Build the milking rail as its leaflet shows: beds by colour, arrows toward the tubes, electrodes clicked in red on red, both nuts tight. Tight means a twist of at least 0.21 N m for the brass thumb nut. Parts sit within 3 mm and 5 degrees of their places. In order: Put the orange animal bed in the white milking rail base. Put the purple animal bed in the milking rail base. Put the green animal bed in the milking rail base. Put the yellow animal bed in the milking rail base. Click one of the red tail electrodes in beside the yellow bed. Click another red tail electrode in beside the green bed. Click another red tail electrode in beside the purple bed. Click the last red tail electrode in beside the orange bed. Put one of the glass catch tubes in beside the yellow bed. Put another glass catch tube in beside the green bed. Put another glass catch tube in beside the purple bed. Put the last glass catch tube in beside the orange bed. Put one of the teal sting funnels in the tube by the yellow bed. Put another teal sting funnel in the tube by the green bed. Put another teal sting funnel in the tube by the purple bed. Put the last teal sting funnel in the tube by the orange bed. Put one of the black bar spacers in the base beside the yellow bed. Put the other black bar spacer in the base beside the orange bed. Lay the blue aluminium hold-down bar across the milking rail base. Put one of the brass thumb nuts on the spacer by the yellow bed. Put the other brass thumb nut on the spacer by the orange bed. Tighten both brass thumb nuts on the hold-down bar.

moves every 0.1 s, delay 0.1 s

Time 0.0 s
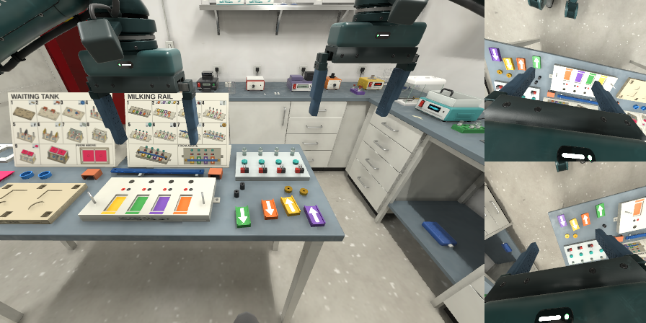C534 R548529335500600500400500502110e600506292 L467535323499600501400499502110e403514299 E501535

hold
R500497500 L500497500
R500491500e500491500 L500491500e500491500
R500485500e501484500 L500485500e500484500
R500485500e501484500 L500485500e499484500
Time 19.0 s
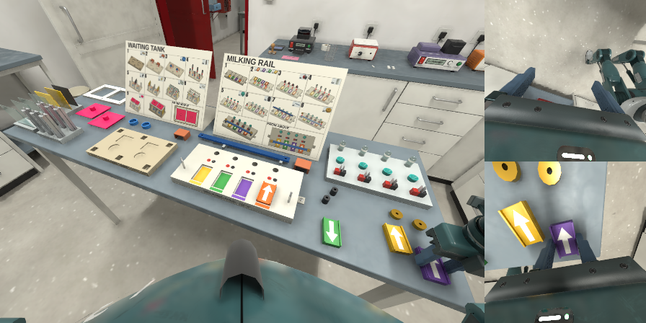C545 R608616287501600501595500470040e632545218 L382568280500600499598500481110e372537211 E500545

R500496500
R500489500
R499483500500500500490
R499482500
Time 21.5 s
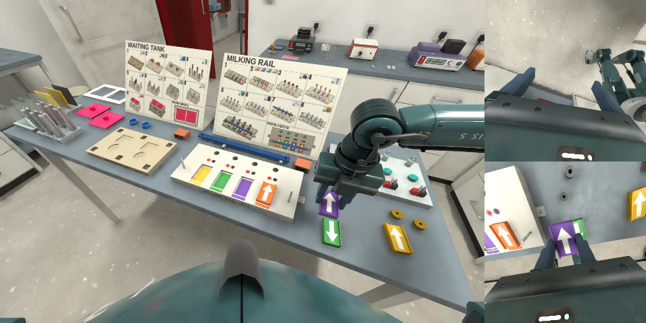C545 R549595316501600500594499466039e619525286 L382568280500600499598500481110e372537211 E500545

R452489522
R453491521500501500500
R455493521
R454494522501501501500
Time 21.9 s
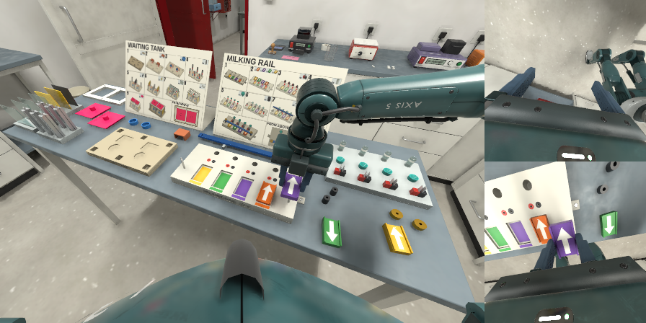C545 R529592325501600500594499465039e601521302 L382568280500600499598500481110e372537211 E500545

R453496522501501501500
R454499522500501500500
R459505521500501500500
R472517515e471507509
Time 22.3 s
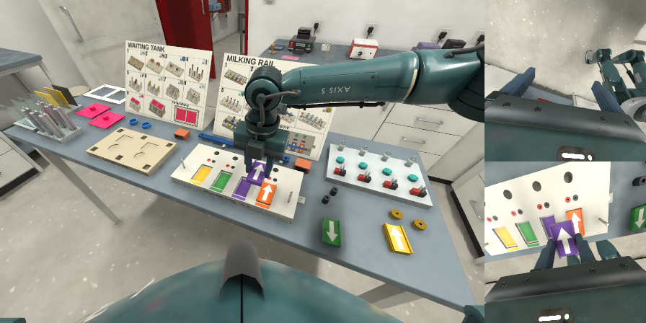C545 R509590334501600500593499463039e581521312 L382568280500600499598500481110e372537211 E500545

R486528508
R496531504
R500528502
R500521502
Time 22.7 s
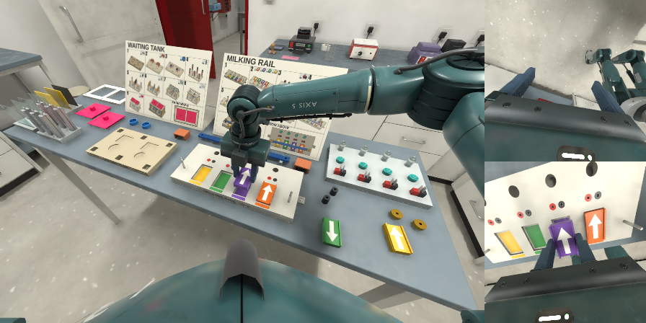C545 R503602338501600500593499463039e572526315 L382568280500600499598500481110e372537211 E500545

R500513501
R500506499
hold
hold
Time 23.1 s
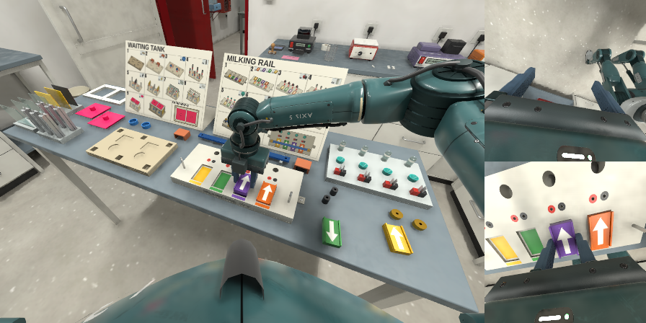C545 R503607338500600500593500463039e571529316 L382568280500600499598500481110e372537211 E500545

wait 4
R499500501
R498501502
R497503501
R498504500
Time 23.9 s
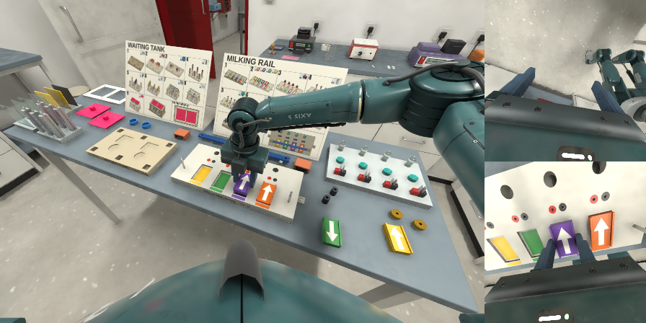C545 R502607338501600500593500463039e571530316 L382568280500600499598500481110e372537211 E500545

R499505500
R500505500
R500505500
R500506499
hold
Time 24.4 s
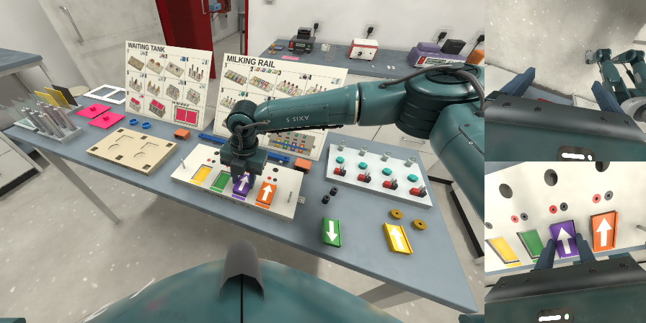C545 R502608339500600501593500463039e570531316 L382568280500600499598500481110e372537211 E500545

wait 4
R500502499
R501499499
R501498499
R500498500
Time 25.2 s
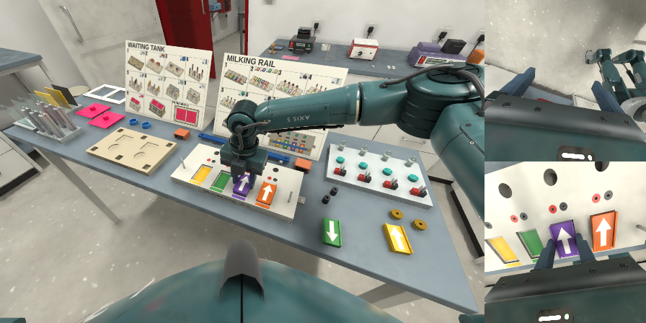C545 R502608338501600500593500463039e570530316 L382568280500600499598500481110e372537210 E500545

R500500500
R500502500
R500503500
R499503500
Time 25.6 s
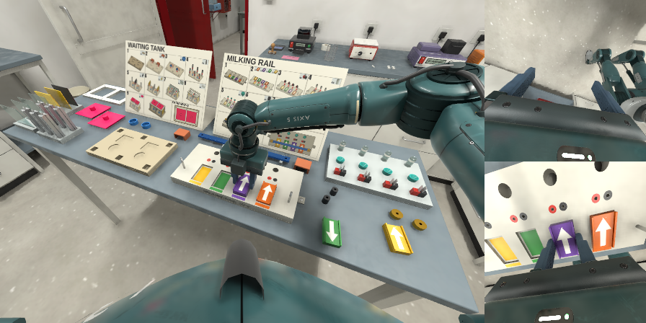C545 R502608338501600500593500463039e570530316 L382568280500600499598500481110e372537211 E500545

R499504501
R499506501
hold
hold
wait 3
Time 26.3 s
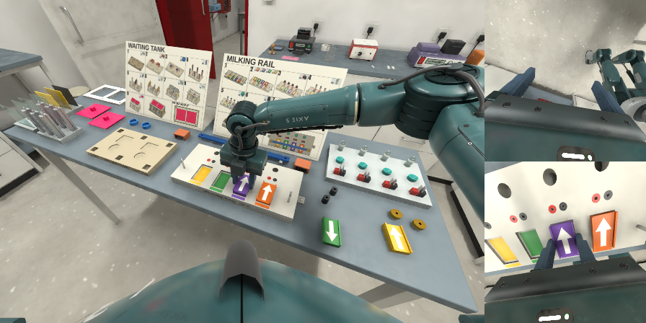C545 R502609338501600501593499463039e570531316 L382568280500600499598500481110e371537211 E500545

R499499501
R499491501
R499489501
hold
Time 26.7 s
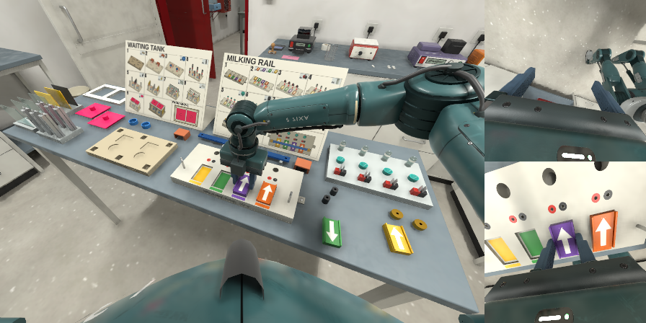C545 R502608338501600500593499463039e570530316 L382568280500600499598500481110e371537211 E500545

hold
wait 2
R501501499
R501502499
R501503499
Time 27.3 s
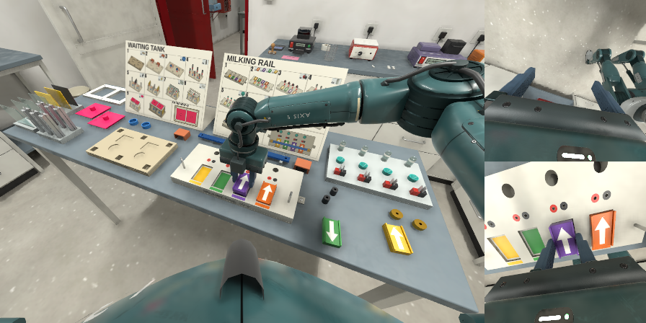C545 R502607338501600500593500463039e570530316 L382568280500600499598500481110e372537211 E500545

R500503499
R500504500
R500504500
R500504500
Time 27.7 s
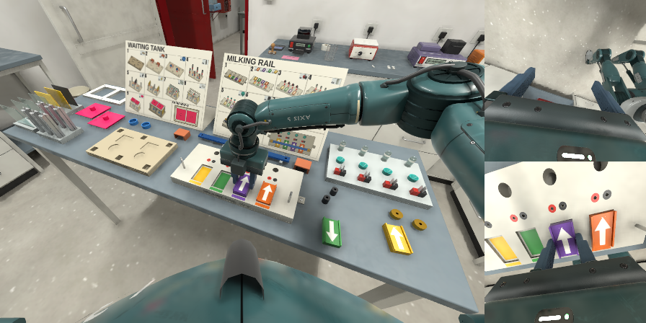C545 R502608338501600500593500463039e570530316 L382568280500600499598500481110e372537211 E500545

R500504499
hold
R500501500
hold
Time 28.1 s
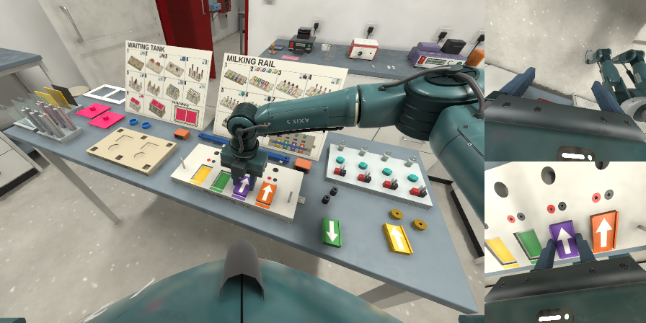C545 R502610338501600500593500463039e570531316 L382568280500600499598500481110e372537211 E500545

hold
hold
R500500500500500500514
R500500500500500500510
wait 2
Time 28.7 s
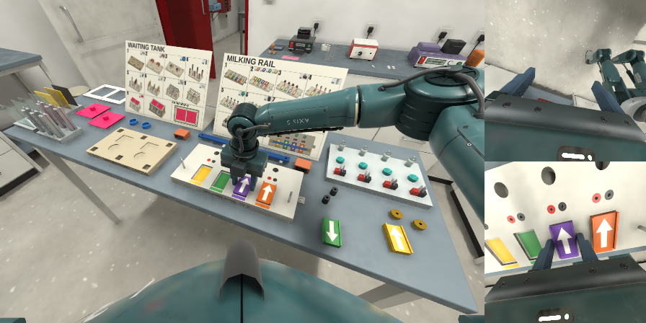C545 R502610338501600500593500463049e570531316 L382568280500600499598500481110e372537211 E500545

R500495500
R500488499
R503478497
R509469494
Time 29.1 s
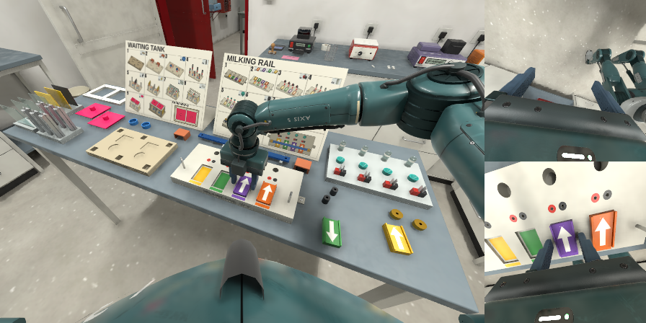C545 R502607338500600500593500463049e571530316 L382568280500600499598500481110e372537211 E500545

R519467489500500500505
R532475482500498500500
R540487478
R544500476500498500500
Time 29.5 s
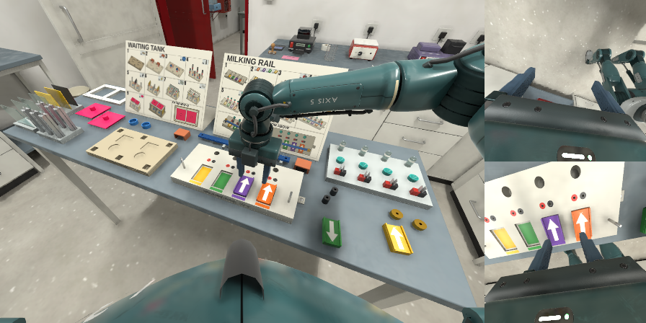C545 R510595333500600501593500464054e581523312 L382568280500600499598499481110e372537211 E500545

R545509476499497500500e544500479
R545512475499497500500
R545512475500498499500
R545511474500498499500
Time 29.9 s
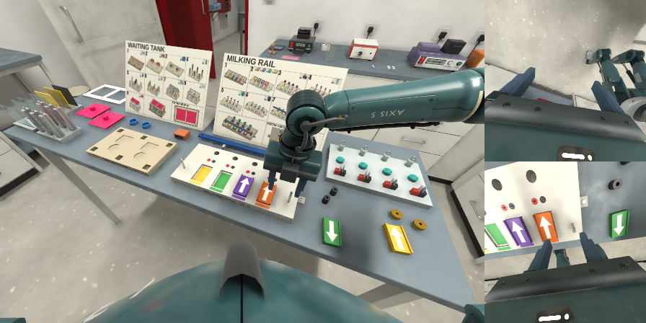C545 R529597322500600501595501468054e600522303 L382568280500600499598499481110e372537211 E500545

R544510473499498500500
R543510473499498500500
R538513476500498499500
R529517482500498499500
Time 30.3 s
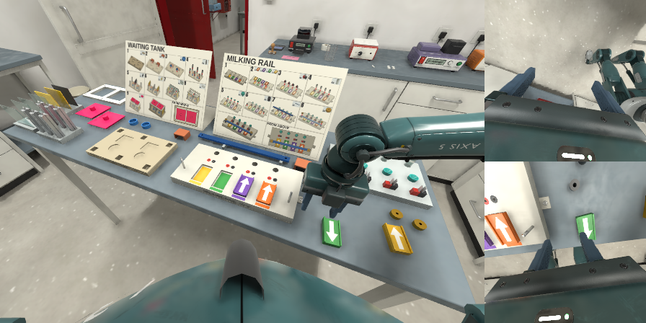C545 R549602311500600501596501471054e618526288 L382568280500600499598499481110e372537211 E500545

R518520490e511506485
R508520496e502506497
R502515500e498505503
hold
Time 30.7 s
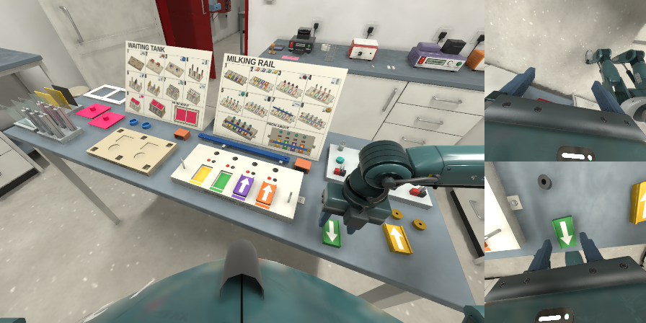C545 R557610306500600501596500472054e624530280 L382568280500600499598500481110e372537211 E500545

hold
hold
hold
hold
R500505500
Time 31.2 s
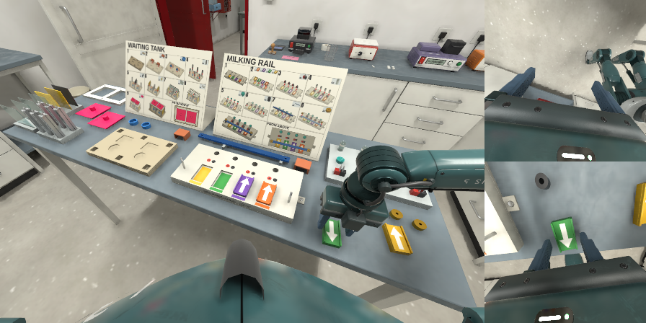C545 R557611306501600501596500472054e624531281 L382568280500600499598500481110e372537211 E500545

R501509501
R501510501
R500509501
R500506500
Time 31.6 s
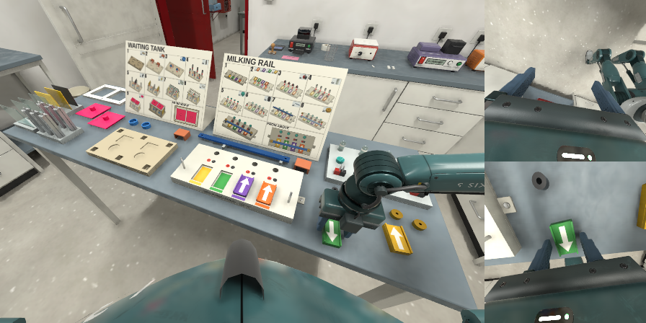C545 R558615306501600501596500472054e623532281 L382568280500600499598500481110e372537211 E500545

hold
hold
R500500500500500500478
hold
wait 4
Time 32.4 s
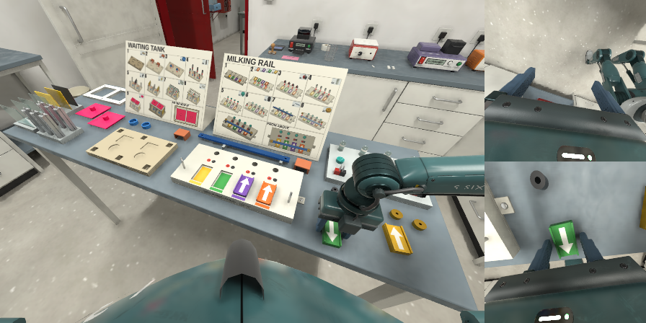C545 R558616306500600501596500472054e623533282 L382568280500600499598500481110e372537211 E500545

hold
hold
R500499500
R500493500
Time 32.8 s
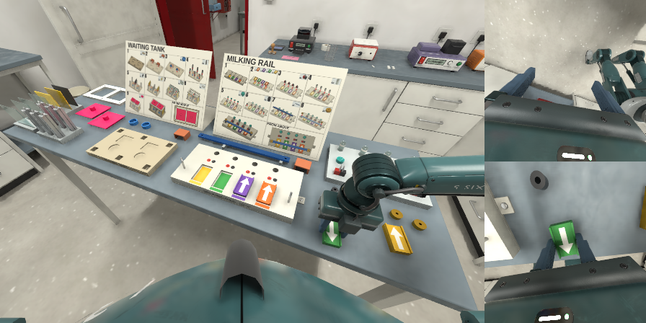C545 R558616306500600501596500472040e623533282 L382568280500600499598500481110e372537211 E500545

R500486501500500500490
R501483500
R501484499
R501490499
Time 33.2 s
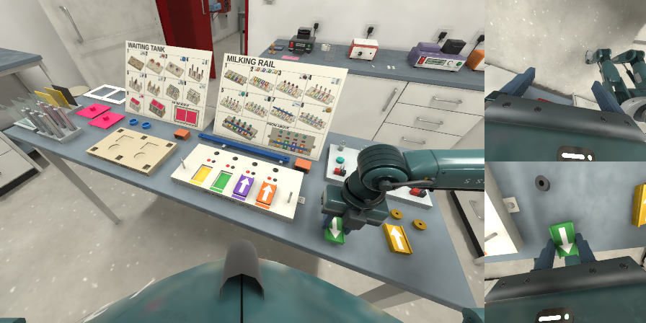C545 R558610306500600501596500472040e624531280 L382568280500600499598500481110e372537211 E500545

hold
R500499500
hold
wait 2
R499492501
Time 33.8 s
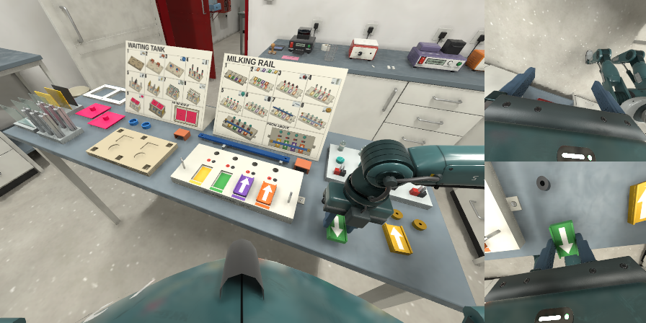C545 R558608306501600501596500472039e625530279 L382568280500600499598500481110e372537211 E500545

R498482502500499500500
R493473505500498500500
R488469508500494500500e493482508
R484476509500483500500
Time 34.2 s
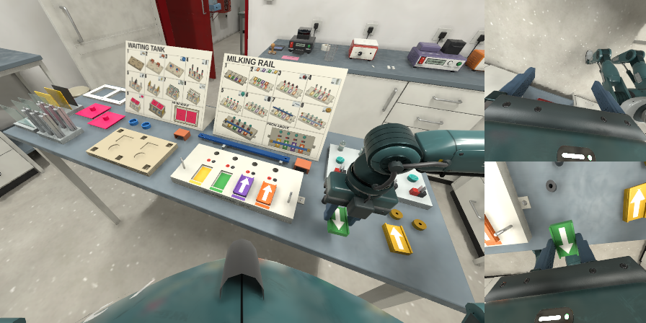C545 R556600308500600501597500475039e624528280 L382568280500600499598500481110e371537211 E500545

R482486510500472500500
R478493512499466500500
R475496514500465500500
R473499514500466500500
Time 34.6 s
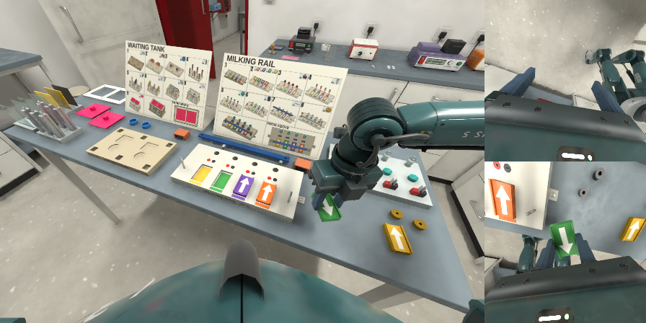C545 R547594312500600500599500517040e618523287 L382568280500600499598500481110e371537211 E500545

R472500513500466500500e476497524
R472499514500465501500e474495522
R473499515500465501500
R472500515500466500500
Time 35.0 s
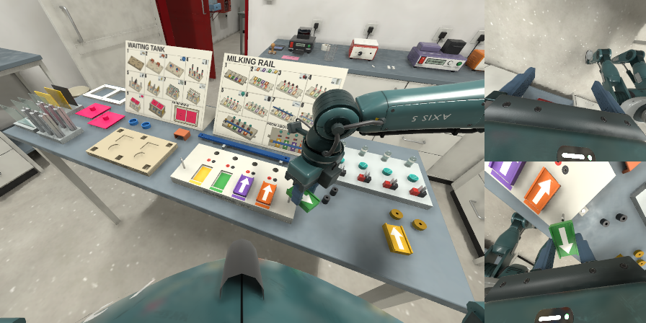C545 R537593318500600500581500558040e607521298 L382568280500600499598500481110e372537211 E500545

R472502514500466500500
R471501514501466501500
R472501513501466501500
R472500514500465500500
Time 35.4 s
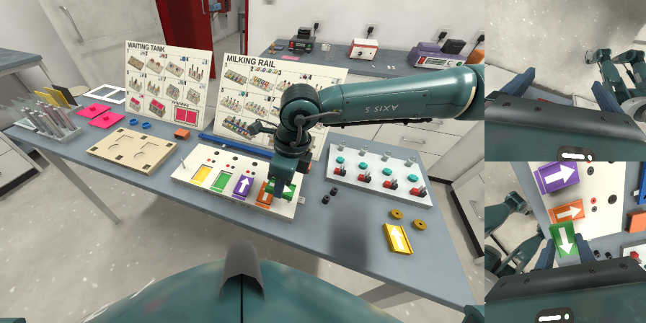C545 R523594325500600500536500593040e596522306 L382568280500600499598500481110e372537211 E500545

R472500515500465500500
R471499515500466500500e473501511
R471500515500466501500e471501510
R471501515501465501500
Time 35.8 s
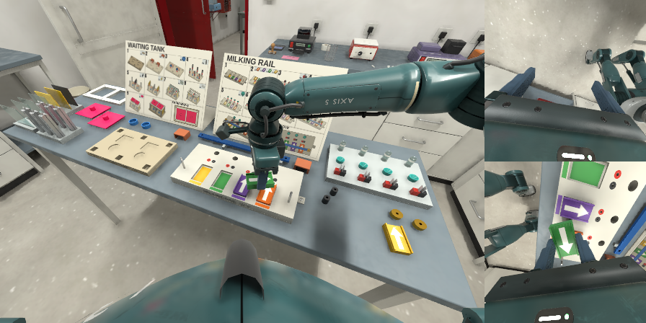C545 R511594331500600500485500599040e583524312 L382568280500600499598500481110e372537211 E500545

R471501515501465500500
R472500516500466500500
R472500516500466500500
R473500516500465500500
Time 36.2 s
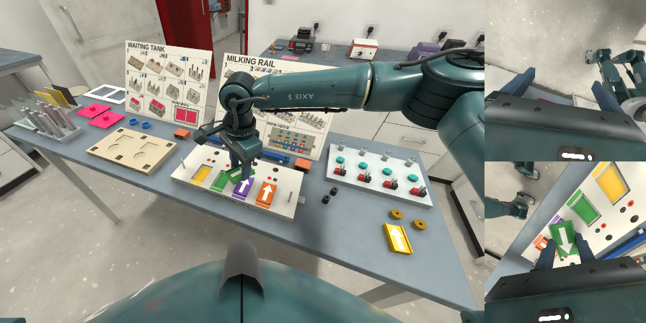C545 R498594338500600499438500579040e570526315 L382568280500600499598500481110e372537211 E500545

R474500515501466500500
R478507512501472501500
R484515510500479501500
R491522506500488500500
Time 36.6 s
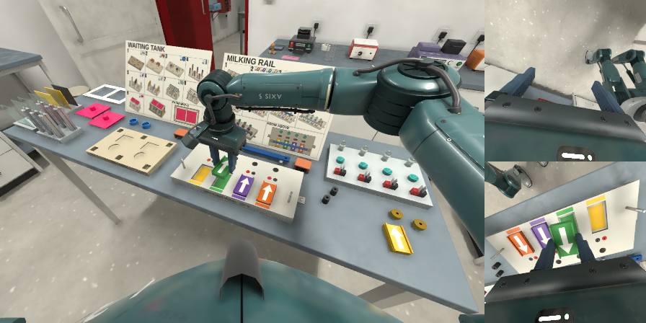C545 R489595344500600500412500547040e558529317 L382568280500600499598500481110e372537211 E500545

R495526501
R498522499
R500514501
R500506501
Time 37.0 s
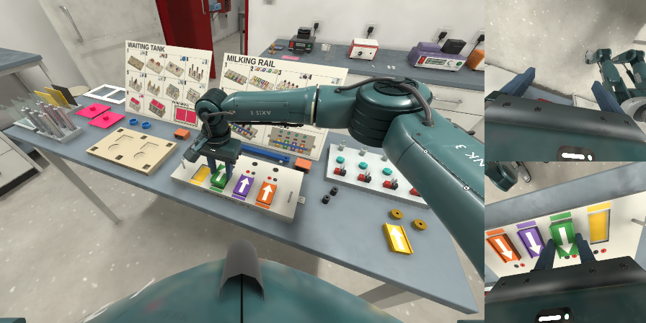C545 R486606345500600499407500537039e554535317 L382568280500600499598500481110e372537211 E500545

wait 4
R500500500
hold
hold
R500501500
R500502500
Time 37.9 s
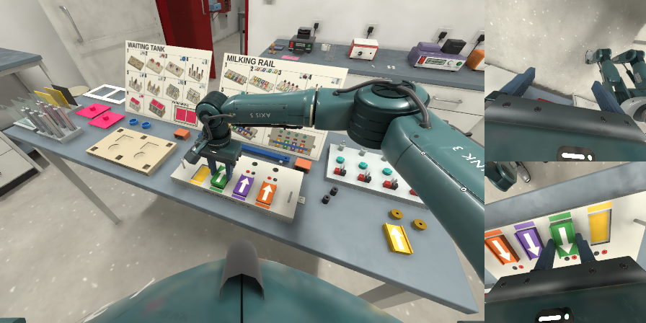C545 R486607345500600500407500537039e554536317 L382568280500600499598500481110e372537211 E500545

R500503500
R500504500
R500505500
R500505500
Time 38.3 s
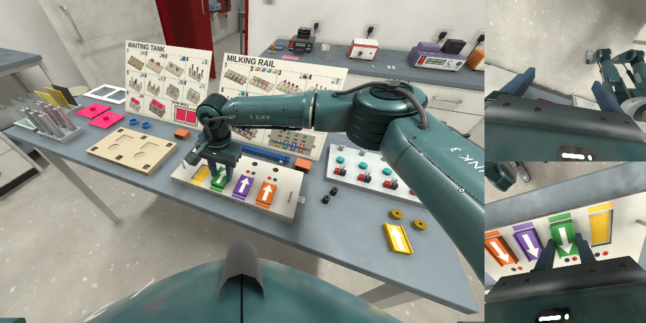C545 R486608345500600499407500537039e554537317 L382568280500600499598500481110e372537211 E500545

R500505500
R500504500
hold
R500502500
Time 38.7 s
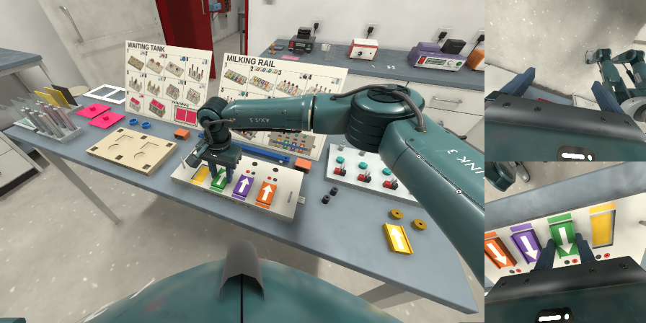C545 R486610345500600499407500537039e554538317 L382568280500600499598500481110e372537211 E500545

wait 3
R500502500500500500515
R500502500500500500510
hold
hold
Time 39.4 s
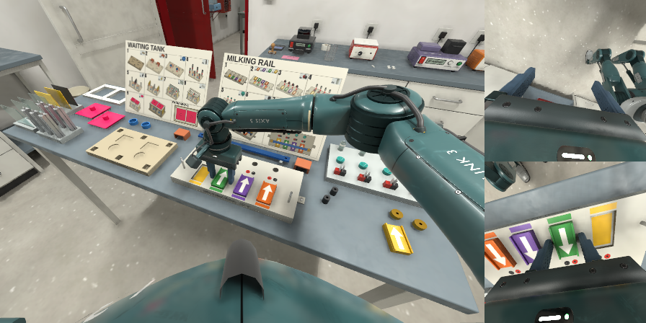C545 R486610345500600499407500537050e554538317 L382568280500600499598500481110e372537211 E500545

R500494500
R501484499
R508479497500505500505
R519479494500514500500
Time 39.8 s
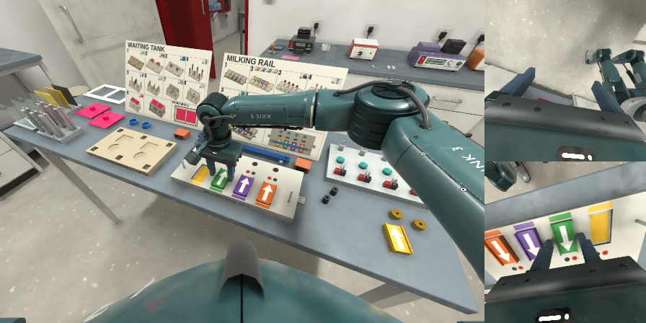C545 R486606345499600499408500538049e554537317 L382568280500600499598500481110e372537211 E500545

R530486491500523500500
R537496487500530500500
R542502483500534500500e542491494
R546502482500535500500
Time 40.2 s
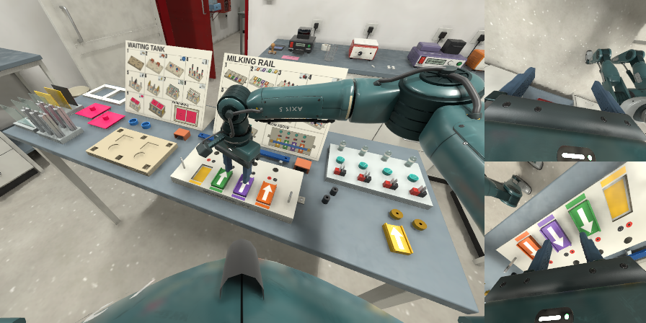C545 R500602340499600500428499569055e568532316 L382568280500600499598499481110e372537211 E500545

R547500481499535500500
R547500480499535500500
R546499481499535500500
R545500483499535499500
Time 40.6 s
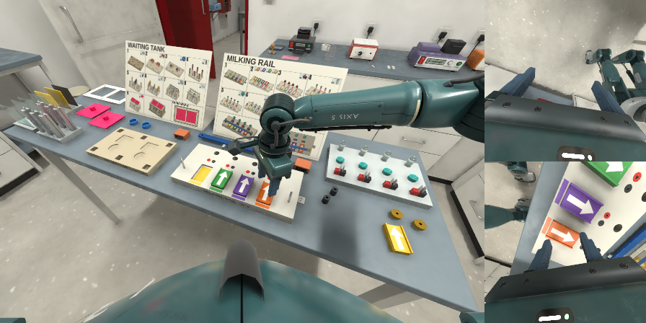C545 R520602332499600501472499596055e588529311 L382568280500600499598499481110e372537211 E500545

R545501485499535499500
R547502484500535500500
R547502482500535500500e541499467
R546501481500535500500e536499465
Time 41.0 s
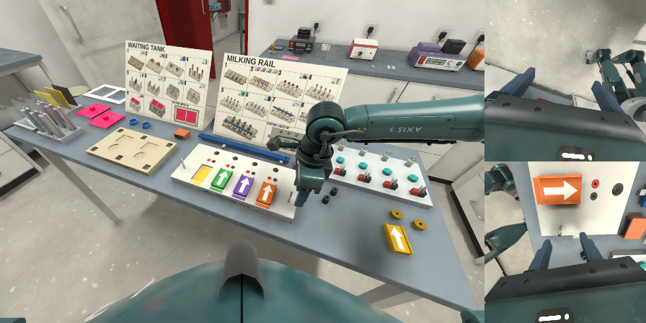C545 R538602325499600501518500598055e607529300 L382568280500600499598499481110e372537211 E500545

R544500481499535499500
R544500481499534499500
R546500482500534500500
R548501483500535500500
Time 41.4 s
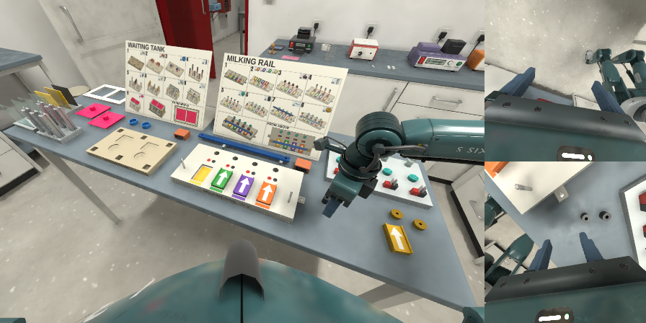C545 R560602316499600501569500572055e622529283 L382568280500600499598499481110e372537211 E500545

R547502484499535500500
R545502485499534499500
R544502485500534499500
R544503484500534500500
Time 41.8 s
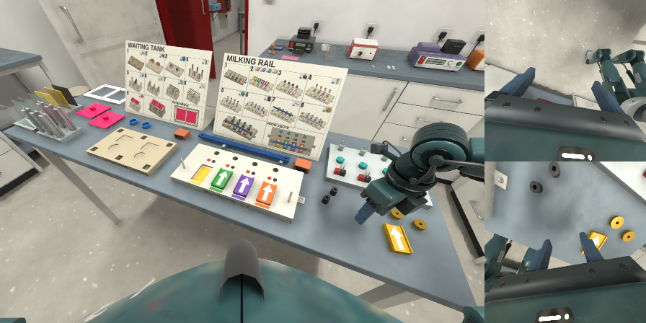C545 R580603309500600501596500528055e633534261 L382568280500600499598499481110e372537211 E500545

R541506484500532500500
R535511487499528499500
R524515492499519499500
R511519497500508500500
